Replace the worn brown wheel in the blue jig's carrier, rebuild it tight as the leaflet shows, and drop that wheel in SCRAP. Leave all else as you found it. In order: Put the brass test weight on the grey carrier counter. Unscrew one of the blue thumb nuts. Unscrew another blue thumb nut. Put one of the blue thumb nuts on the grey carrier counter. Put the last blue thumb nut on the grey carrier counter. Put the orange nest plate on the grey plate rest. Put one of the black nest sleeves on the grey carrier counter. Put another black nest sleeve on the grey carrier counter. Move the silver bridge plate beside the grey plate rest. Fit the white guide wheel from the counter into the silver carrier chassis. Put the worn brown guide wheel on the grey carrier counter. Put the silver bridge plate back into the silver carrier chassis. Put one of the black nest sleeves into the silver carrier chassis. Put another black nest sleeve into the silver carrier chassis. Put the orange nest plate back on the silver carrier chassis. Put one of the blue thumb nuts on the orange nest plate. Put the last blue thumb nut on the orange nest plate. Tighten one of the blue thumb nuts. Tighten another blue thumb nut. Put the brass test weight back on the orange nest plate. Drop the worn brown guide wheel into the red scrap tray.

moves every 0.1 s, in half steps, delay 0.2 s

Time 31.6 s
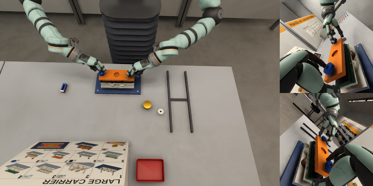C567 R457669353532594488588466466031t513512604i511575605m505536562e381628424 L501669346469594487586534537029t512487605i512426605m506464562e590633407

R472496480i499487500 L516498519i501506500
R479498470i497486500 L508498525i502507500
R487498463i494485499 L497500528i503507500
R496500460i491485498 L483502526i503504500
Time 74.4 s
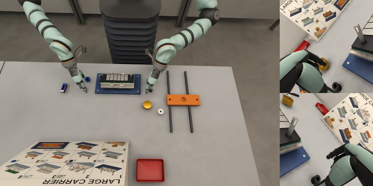C567 R439680341514599501526498403051t512496605i513582606m505536562e381627421 L518680339487599502529502596050t513504605i513418605m505464562e588636409

R538496520506522454500 L465496522507478545500
R538500522507520458500 L465500522508480541500
R532502519505516466500 L470502521505484535500
R525502515503512474500 L477502517504488526500
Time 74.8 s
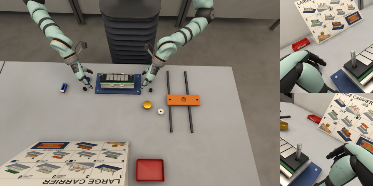C567 R448678345547588501508497400051t512496605i513582606m505536562e383632428 L509678344453588503512503599050t513504605i513418605m505464562e586643418

R516500510502508484500 L485500509502494515500
R507498504 L495498505
hold
hold
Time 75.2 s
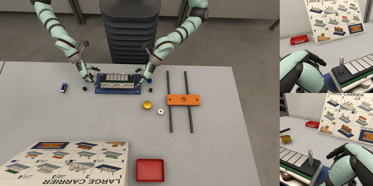C567 R454678348564577499498500400051t512496605i513582606m505536562e386637433 L503678347436577501502500600050t513504605i513418605m505464562e582647424

hold
R508502502 L493504502499498502500
R516510502498498499500 L485512502
R518510501 L483510502
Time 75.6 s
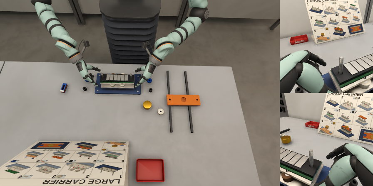C567 R454678348564576499498500400051t512496605i513582606m505536562e386637433 L503678347436577501502500600050t513504605i513418605m505464562e582647425

R518506501 L483506502
R518504501 L483504502
R516502502 L485500502
R510498503
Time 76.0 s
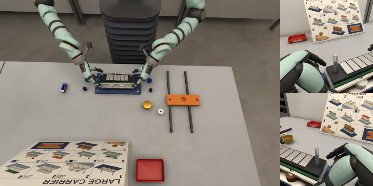C567 R458680348565576499499499400051t512496605i513582606m505536562e389639433 L499681347435576501501500600050t513504605i513418605m505464562e578649425

L499498502
hold
hold
R501498502t500501500i500498500 Lt500497500i500502500
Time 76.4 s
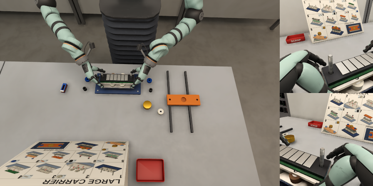C567 R460681348565576499499499400049t513497605i513581606m505536562e390640432 L497681347435576501501500600048t513502605i513419606m505464562e576649425

Rt500504500i500496500 Lt500495500i500505500
hold
Ri500497500 Lt500496500i500504500
Rt500503500i500497500 Lt500496500i500504500
Rt500503500i500497500 Lt500496500i500504500
Ri500497500 Lt500496500i500504500
Rt500503500i500497500 Lt500501500i500504500
Ri500497500 Li500504500
Rt500503500i500497500 L500496500t500501500i500499500
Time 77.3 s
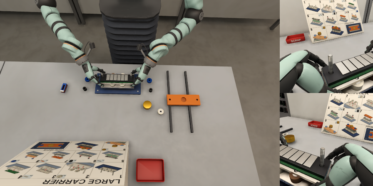C567 R460681348565576499499499400040t513503605i513575606m505536562e391640433 L497681347435576501501500600038t513496605i513427605m505464562e576649425

Ri500497500 Lt500489500i500509500m500500499
Rt500498500i500497500 Lt501478499i502520498m500500497
Rt500504500i500496500 Lt502470496i503527495
Rt501515499i501485499m500500498 Lm500500497
Rt501526497i502475496m500500497 Lt502471495i502527494m500500497
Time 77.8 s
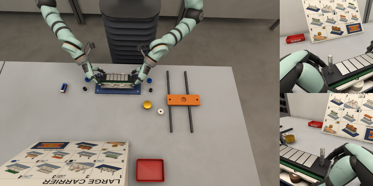C567 R460681348565576499499499400038t513504605i513573606m505536562e391640433 L497681347435576501501500600036t513495605i513430606m505463561e576649425

Rt501527496i502474495
Rt502528495i503472494m500500497 Lm500500497
Rt502528495m500500497
hold
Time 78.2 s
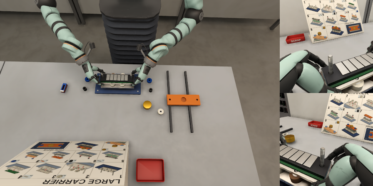C567 R460681348565576499499499400035t513506605i513570605m505537559e391640433 L497681347435576501501500600035t513494605i513430606m505463556e576649425

Ri502472494m500500497 Lm500500498
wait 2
R501486502m500500498 L501486502m500499498
R501474502 L501474502
R499468502 L501466502
R499464502m500501498 L501464502
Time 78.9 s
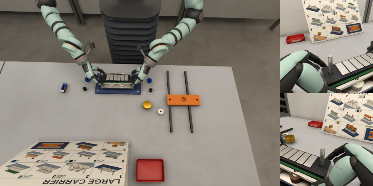C567 R460680348565576499499499400035t513506605i513570605m505537555e390640433 L497680347435576501501500600035t512494605i513430606m505463554e576649425

R499464502 L501466502
R499468502 L503468503
R501468502 L501468502
R501466502 L501468502
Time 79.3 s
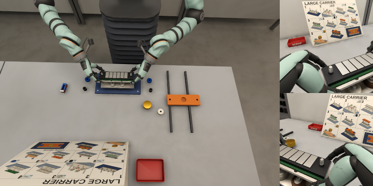C567 R460674348565576499499499400035t513506605i513570605m505537553e389639432 L497674347435576501501500600035t512494605i513430606m505462553e577649424

R499466502 L501468502
R499468502 L501466502
R499470502501500498500 L501468502
R501472502 L503472503
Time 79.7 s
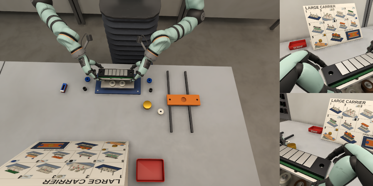C567 R460667348565576498499499400035t513506605i513570605m505538552e387637431 L497667347435576500501500600035t512494605i513430606m505462553e577648422

R501482502
L501492502
hold
hold
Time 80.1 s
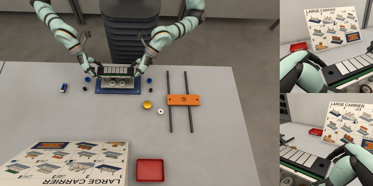C567 R460663348565576499499499400035t513506605i513570605m505538552e386636430 L497663347435576500501500600035t512494605i512430606m505462553e577648421

R512482503 L514482504
R526470505 L528472503
R543472503 L545472504
R559478503 L559478503e555478504
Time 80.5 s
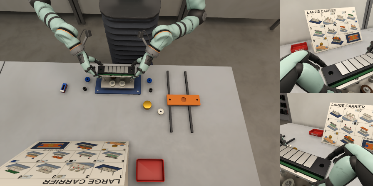C567 R462661348565576499499499400035t512506605i513570605m505538552e386636429 L499661347435576500501500600035t512494605i512430606m505462553e578647421

R565484505 L567484503
R567486505 L569488504
R567488505 L567490505
R565490505 L567490505
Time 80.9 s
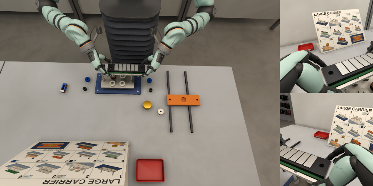C567 R475657348565576499499500400035t512506605i513570605m505538552e394640425 L512657347435576500501501600035t513494605i512430606m505462553e589643422

R563492504 L565492505
R563492504 L565494503
R565494505 L567496503500502500500
R565494505 L567496505
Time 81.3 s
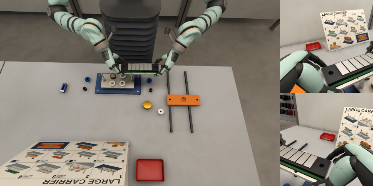C567 R490656348565576499499500400035t512506605i513570605m505538552e406645420 L527656348435576500501501600035t513494605i512430606m505462553e600637427

R564494507 L565496505
R562498506 L565498505
R563500504e545498479 L565500505
R561502504e532486465 L563502504
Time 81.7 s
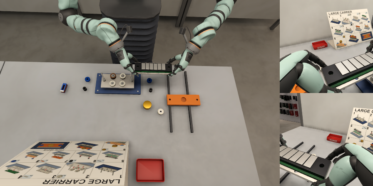C567 R505656349565576499499500400035t512506605i513570605m505538552e419647417 L542656348435576501502501600035t513494605i512430606m505462553e610629432

R559506503e523480459 L563506504
R559510503e532484467 L561512504
R557516505e543494485 L559518503
R555520504e547498494 L557522505
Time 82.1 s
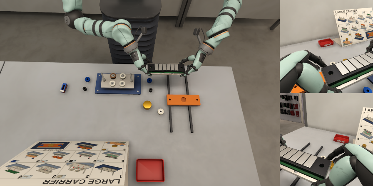C567 R520659349565576499499499400035t512506605i513570605m505538552e427645410 L556659349435576501502501600035t513494605i512430605m505462553e617622437

R552528506e546498498 L554528506
R548536506e543498501 L548536505
R538544504e536498503 L540544504
R531550502e532498504 L532550504
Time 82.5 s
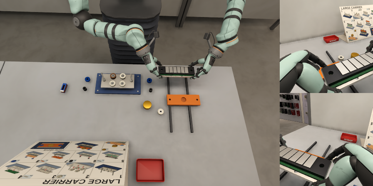C567 R533665350565576499499500400035t512506605i513570605m505538552e437644408 L570665349435576501502501600035t513494605i512430605m505462553e619620441

R522554504e528500505 L524554502
R514556504e518496496 L516556502
R505558503e511492489 L507556504
R499552502e507490487 L501550502
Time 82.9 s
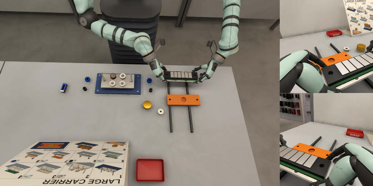C567 R540678350565576499499500400035t512506605i513570605m505538552e445644409 L577678349435576501502501600035t512494605i512430605m505462553e615626442

R498538501e507490487 L499536502
R495524503e504492491 L497524503
R497516503e504494493 L497516503
R498510501e506494493 L499510502
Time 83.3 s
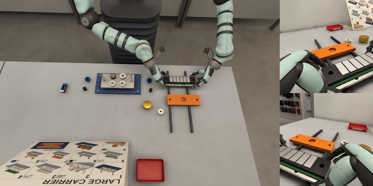C567 R541689350565576499499499400035t512506605i513570605m505538552e447642407 L578689349435576501502501600035t512494605i512430605m505462553e609633441

R497504503e503496495 L499504502
R497498503e501498496
L497498503
hold
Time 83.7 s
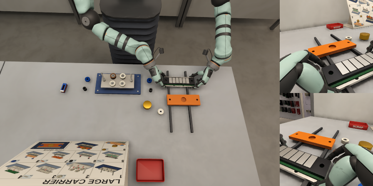C567 R541692350565576499499499400035t512506605i513570605m505538552e447641406 L578692349435576501502501600035t513494605i513430606m505462553e607635441

L499494502
R498496501
L498496501
hold
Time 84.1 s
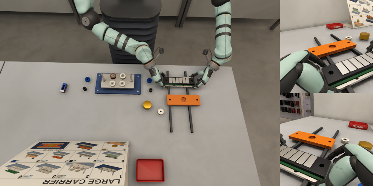C567 R541692350565576499499499400035t513506605i513570605m505538552e447641405 L578692349435576501502501600035t513494605i513430606m505462553e607635441

L499494502
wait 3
Rt502527496i502473495 Lt501473496i503526495
R498498501t501513499i501487499 L498498501t500487499i501513499
Rt500499500i501500500e500496494 L497500503t500501500i499500500
R498496501i500501500 Li499499500
Rt500499500i500501500 Lt500502500i500499500
Rt500499500i500502500 Lt500502500i500499500
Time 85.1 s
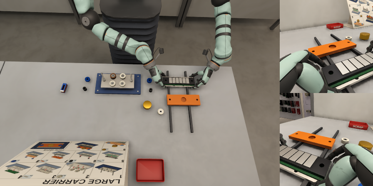C567 R541692350565576499499499400037t513505604i513571605m505538552e447641405 L578692349435576501502501600036t513495604i513429606m505462553e607635441

Rt500497500i500503500 Lt500503500i500497500
Rt500492500i500509500m500499504 Lt500507500i500491500m500501504
Rt500491500i500509500m500498506 L498496501t500507500i500490500m500500505
Rt500494500m500498506 Lm500500505
Rt500499500m500500505 Li501498500m500500505
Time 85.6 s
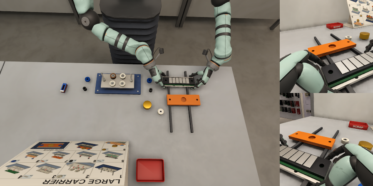C567 R541692350565576499499499400044t512500605i513576606m505537553e447641405 L578692349435576501502501600043t513500605i512424606m505463553e607635441

Rm500501504 Lm500500504
Rm500501503e500492492 Lm500501504
R487492503 L510492503
R468486502m500500501 L527484501
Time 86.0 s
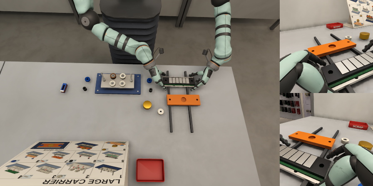C567 R541692350565576499499499400052t513495605i513583605m505536560e447641404 L577692349435576501502501600052t513505604i513417606m505463560e607635440

R466470503 L529470501
R476452504e464494486 L518454503
R489434503e474488481 L510438503
R496420501e483486479 L502422501
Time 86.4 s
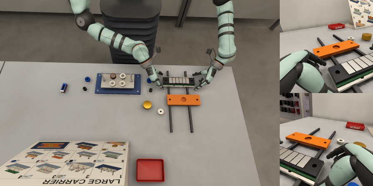C567 R536689350565576499499499400051t512496605i513583605m505536562e440641403 L582689349435576501502501600051t513505605i513417606m505464562e609633441

R494414500499496504500e481476470 L496424499
R487412503495486511500 L492436498499502498500
R462420502493478519500e458460462 L475448483
R431434502490472522500e433454464 L448460461499504496500
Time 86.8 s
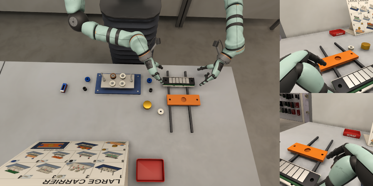C567 R534672350564577499500499400051t512496605i513583605m505536562e435637398 L583674349435576501502501600051t513505605i513417606m505464562e616624443

R412450504488464528500e417440462 L426472443496510482500
R406470504487458534500e417428462 L412480433492518467500
R400484504486458536500e415422471 L405484427491520463500
R387490505486458536500 L404490425491518464500
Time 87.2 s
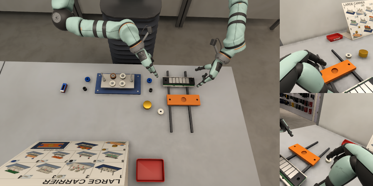C567 R521658351549587505521493403051t512496605i513583605m505536562e421627390 L574666341441581502507502600051t513505605i513417606m505464562e617620433

R386494507486458536500 L403496427491518463500
R394500509486456538500 L403504427492520461500
R400506509489462534500 L407522430491520463500
R405512506491472525500 L415542436490516466500
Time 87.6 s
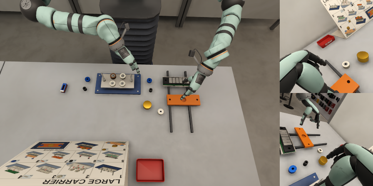C567 R496657352522597505553492415051t512496605i513583605m505536562e401611387 L553666324467594504522503597051t513505605i513417606m505464562e606621411

R424522505496480515500 L434560453491514471500
R451532504497488510500 L456574472494512476500
R474548504498494506500 L478570488496508484500
R491566502 L494554498
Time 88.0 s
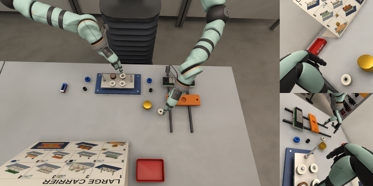C567 R476660353503600501572498430051t512496605i513583605m505536562e389601391 L536675310492600502536501593051t513505605i513417606m505464562e586623393

R501564502 L501532504499500498500
R501550502 L503512505
R501530502
R499510502
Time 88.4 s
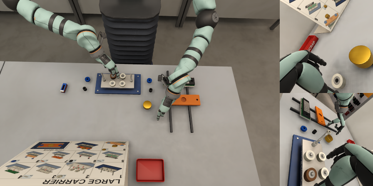C567 R472673353501600500574500432051t512496605i513583605m505536562e389607394 L533687307500600500540500592051t513505605i513417606m505464562e578626391

hold
hold
R501498502 L501498502i500499500
R501508502t500506500i500494500 L501508502t500494500i500505500
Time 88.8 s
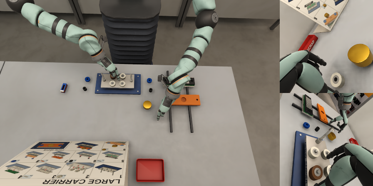C567 R472678353500600500573500432051t512496605i513583605m505536562e390610395 L533688308500600500540500592051t513505605i513417606m505464562e577626391

R501516502t500511500i500488500 L499518504t500488500i500511500
R501518502499502502500t500511500i500489500 L501520504t500488500
R499518502t500510500i500490500 L501516502t500489500i500509499
Rt500509500i500496500 L499508502t500495500
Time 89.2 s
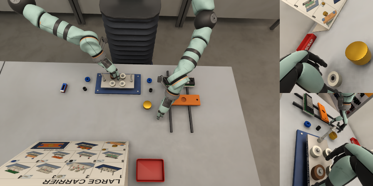C567 R473681353500600500573500432040t513503605i513574606m505536562e390612395 L533691308500600500540500592040t513497605i513425606m505464562e576627392

Rt500503500i500496500 L499500504t500494500i500506500m500500499
R501498502t500501500i500497500 Lt500501500i500502500m500499500
Rt500498500i499500500 Lt500497500i500504500
Rt500506499i500493499 Lt500494499i500508499
